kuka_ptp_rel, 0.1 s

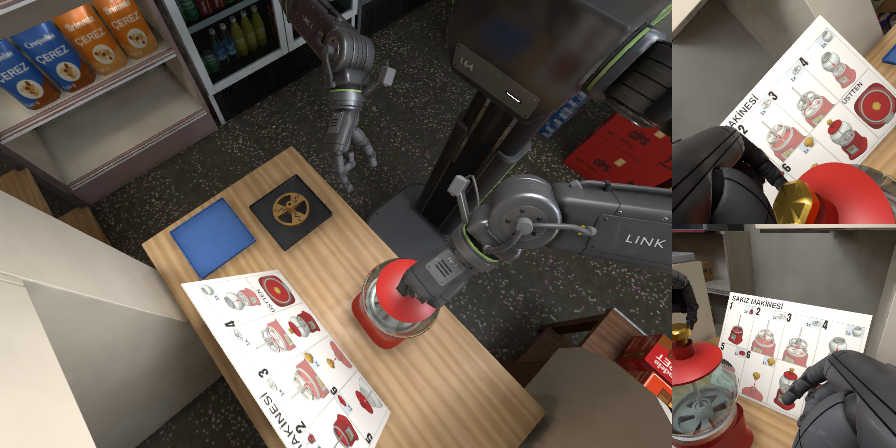R joints 73 53 -77 132 53 -52 92, 443 -22 1163, -9 63 -77, 99 14 0, 37, tips 12 5 104, 12 74 106, 6 36 62, -9 34 55, -18 32 50. L joints 125 52 -126 120 70 -56 68, 513 190 1166, -1 1 -100, -99 12 2, 17, tips 13 -18 104, 12 -59 105, 6 -37 54, -8 -34 49, -18 -33 44. Torso joints 854. Base. Camera 682 199 1667, -25 -31 -92, -77 64 -1

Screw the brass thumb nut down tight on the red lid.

R: PTP_REL {A1 0.01, A2 -0.06, A3 0.00, A4 0.02, A5 -0.04, A6 -0.08, A7 0.06}
R: GRIP(36.8)
L: PTP_REL {A1 -2.79, A2 1.21, A3 2.85, A4 -3.55, A5 11.15, A6 1.60, A7 -20.68}
L: GRIP(2.4)
L: SET_middle({middle_x 0.0, middle_y -1.0, middle_z -0.6})
L: SET_ring({ring_x 0.1, ring_y -0.9, ring_z -0.7})
L: SET_little({little_x -0.2, little_y -1.0, little_z -0.8})
